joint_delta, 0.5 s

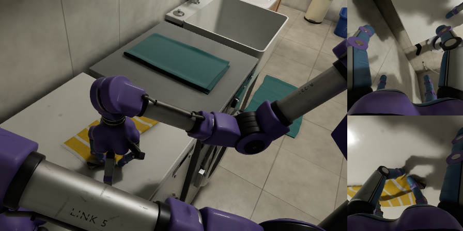R joints 30 0 83 61 -148 66, 634 -259 18, 1 0 -100, 99 -10 1, 14, tips 0 -16 178, 143 0 161, 0 18 178, -146 0 157. L joints 70 -17 39 48 -143 142, 760 64 211, 0 4 -100, -30 -95 -4, 195, tips 0 110 179, 110 0 179, 0 -110 179, -110 0 179. Camera 582 238 725, -14 -70 -70, -99 8 12

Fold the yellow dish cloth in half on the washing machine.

R498500499496506496486t500509500i503500497m500491500r501500501 L501500498499501499500
